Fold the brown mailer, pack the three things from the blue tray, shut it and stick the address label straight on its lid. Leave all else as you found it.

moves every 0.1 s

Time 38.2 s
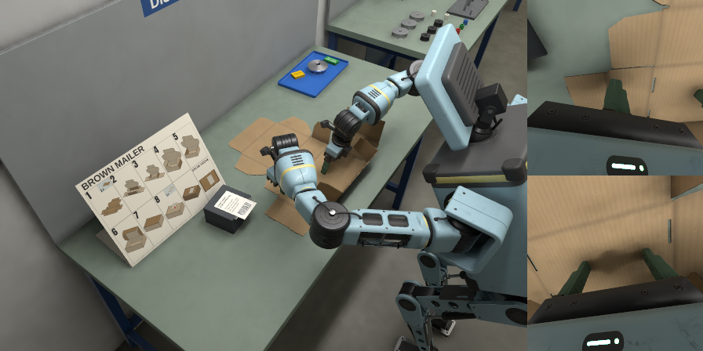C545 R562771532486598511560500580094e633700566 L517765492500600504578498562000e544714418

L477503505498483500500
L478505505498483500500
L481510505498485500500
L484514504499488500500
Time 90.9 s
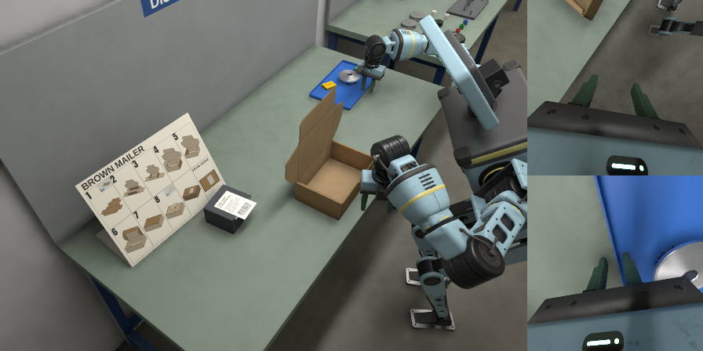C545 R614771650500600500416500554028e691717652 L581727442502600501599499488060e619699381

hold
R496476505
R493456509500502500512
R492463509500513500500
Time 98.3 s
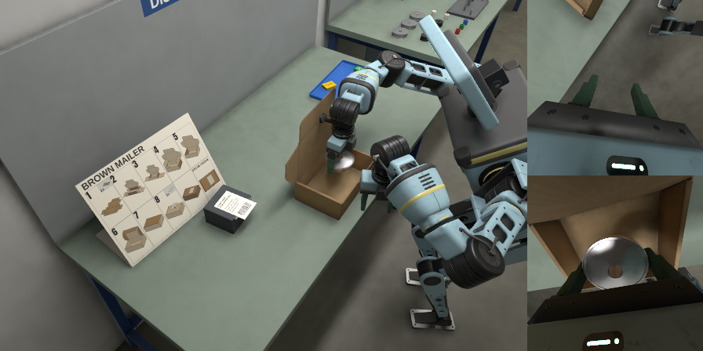C545 R561744503501600500556499583098e606693566 L581727442502600501599499488060e619699381

R487500485
hold
hold
R499498501
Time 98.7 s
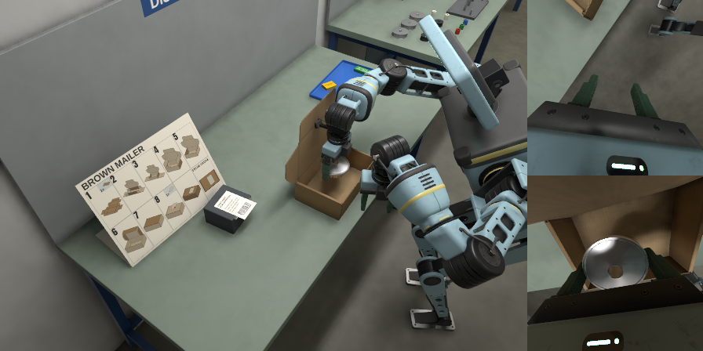C545 R558744500500600500556500583098e606695560 L581727442502600501599499488060e619699381

hold
R500499500
R500513500
R500530500
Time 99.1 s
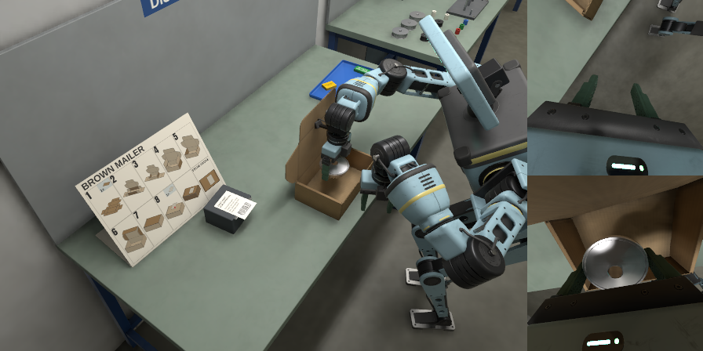C545 R558746499500600500556500583098e605696560 L581727442502600501599499488060e619699381

R499540500500499500500
R499540500e496519503
R500535501e497514502
R501527501
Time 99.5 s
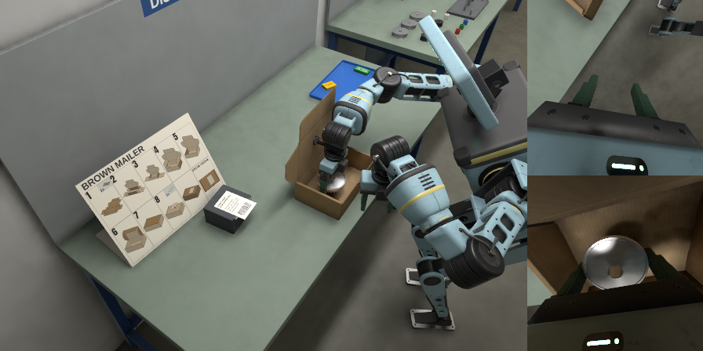C545 R558764500500600500555500584098e604704561 L581727442502600501599498488060e619699381

R500518500
R500515500500500500510
R500509500
hold
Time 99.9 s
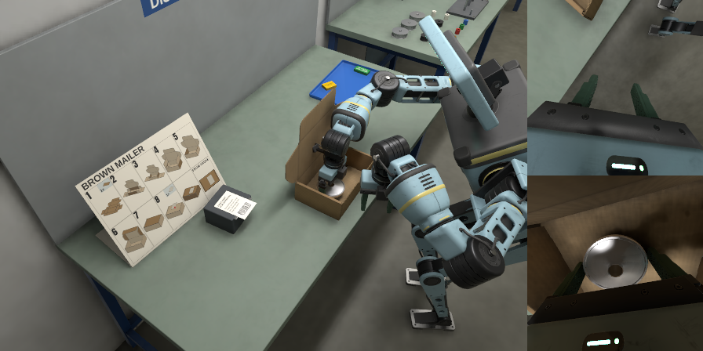C545 R558770500500600500555500584108e603708561 L581727442502600501599499488060e619699381

hold
hold
hold
R500472500
R501445501
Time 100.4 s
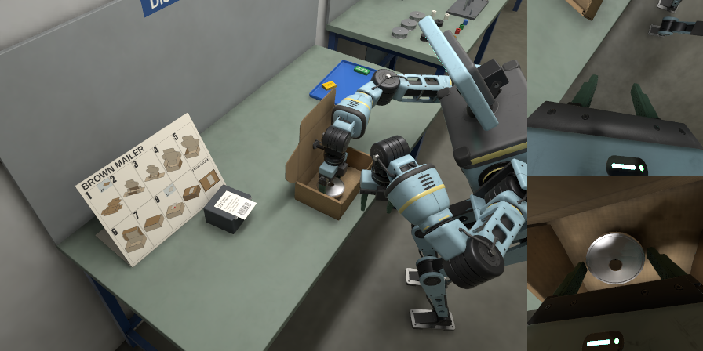C545 R557762500500600500555500584108e603706561 L581727442502600501599498488060e619699381

R505437507500498500500e506467507
R511447514500496500500e507468517
R520466528500493500500e506476537
R529485540500490499496e507486554
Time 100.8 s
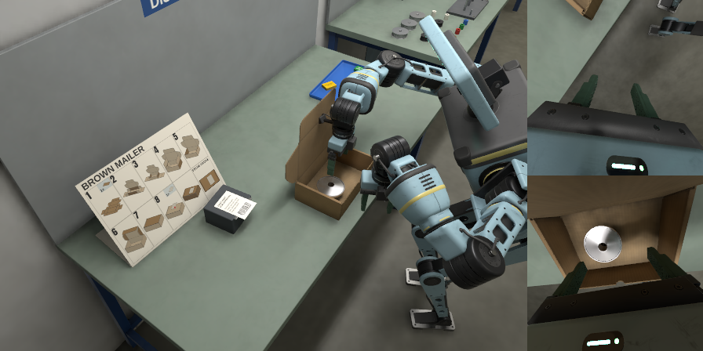C545 R564744508499600500548500588106e606693570 L581727442502600501599499488060e619699381

R534495549500489499500e510493562
R537497552500487500500e515496564
R539498553500486499500e520498562
R540499554501486499495e525499560
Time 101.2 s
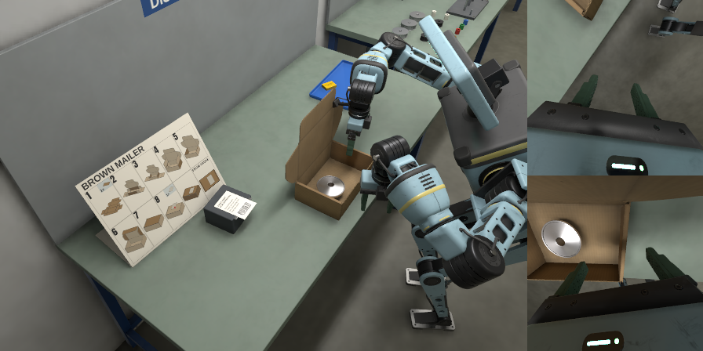C545 R580742531499600500530501595099e612690597 L581727442502600501599499488060e619699381

R539499554501486499500
R537499554500486499500
R533500557500486499500
R527502560501487499500e541511549
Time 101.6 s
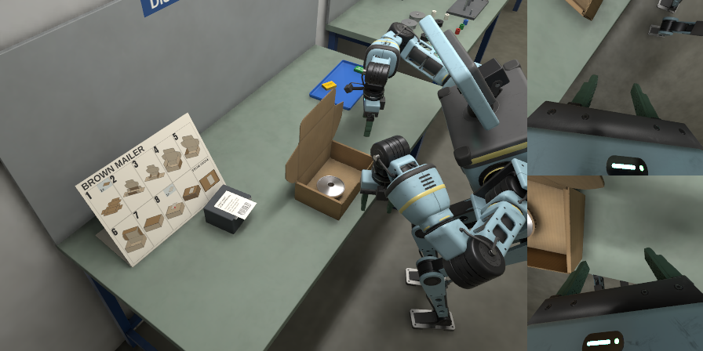C545 R594741555499600500510501599099e626693621 L581727442502600501599499488060e619699381

R520504563501486499500e546513547
R514506564500486499500e547516541
R510507566500486499500
R509508566501486499500
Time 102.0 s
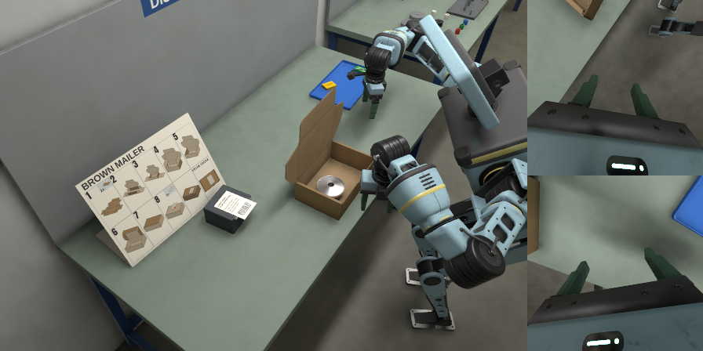C545 R600744583500600499489501599099e646700640 L581727442501600501599499488060e619699381

R509507565501487500500
R509506564501487500500
R509506565501487500500
R509507565501486499500
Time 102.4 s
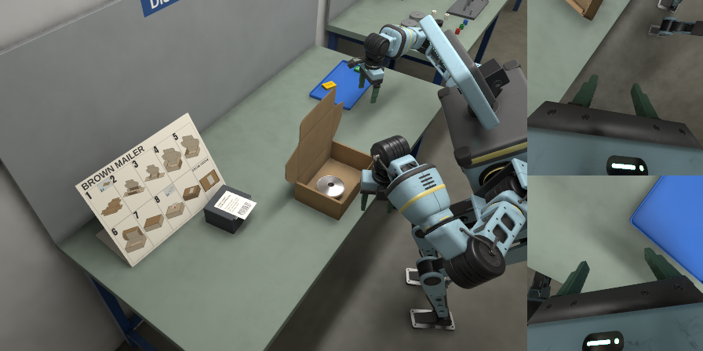C545 R603746607500600500472500596099e666708649 L581727442502600501599499488060e619699381

R509507565500486499500
R509506565500487500500
R509506565501487500500
R509507565501486500500
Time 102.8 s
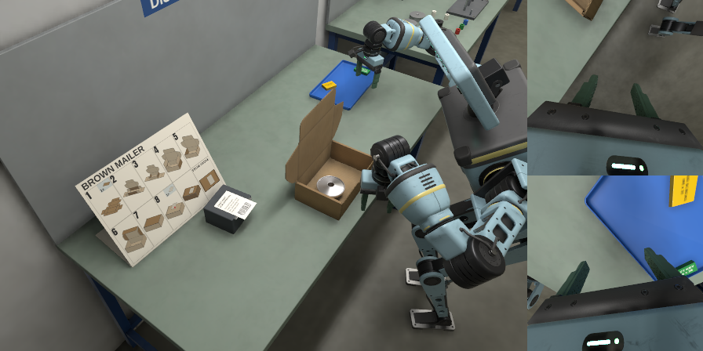C545 R608749639500600499451501587099e680713652 L581727442502600501599499488060e619699381

R509507565501486500500
R509507565501487500500
R508506565501487500500
R508506565501487501500
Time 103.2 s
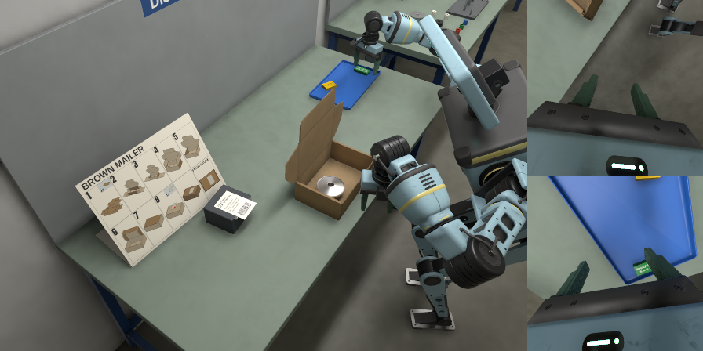C545 R611752667500600499434501575099e685715652 L581727442502600501599499488060e619699381

R508507566501486501500
R508507565501486500500
R505505548501490500500e485495499 Le501500500
R502503527501495500500
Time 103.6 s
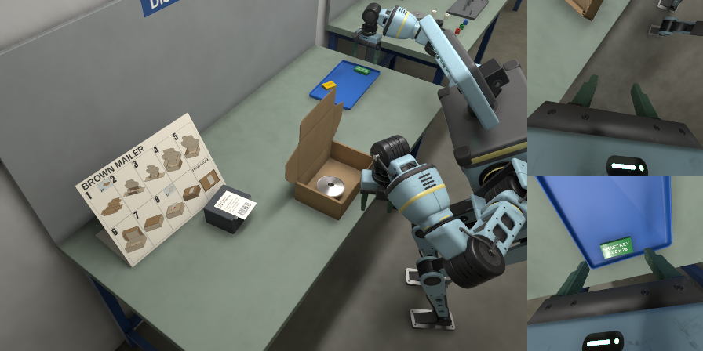C545 R615754690500600499422501563099e680714652 L581727442502600501599499488060e619699381

R500500510
hold
hold
hold
